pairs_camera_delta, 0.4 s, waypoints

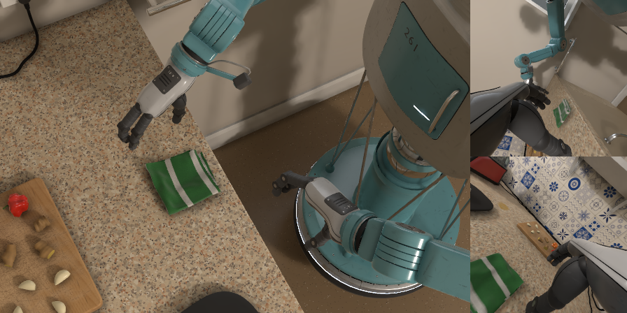R -141 -47 1228, -21 54 81, -76 43 -49, 82, tips 15 -2 124, 21 95 126, 4 95 126. L 99 95 1119, -46 34 82, 44 89 -13, 82, tips 15 2 125, 22 -95 126, 4 -95 126. Camera 2094, 4 -44 -90

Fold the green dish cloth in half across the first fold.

R: position x=+8 y=+45 z=+49 rotation rx=-8.7 ry=+7.4 rz=-2.2 grip=-1 thumb thumb_x=+0 thumb_y=+0 thumb_z=+0 index index_x=+0 index_y=+0 index_z=+0 middle middle_x=+0 middle_y=+0 middle_z=+0 | L: position x=+0 y=+0 z=+0 grip=-1 thumb thumb_x=+0 thumb_y=+0 thumb_z=+0 index index_x=+0 index_y=+0 index_z=+0 middle middle_x=+0 middle_y=+0 middle_z=+0
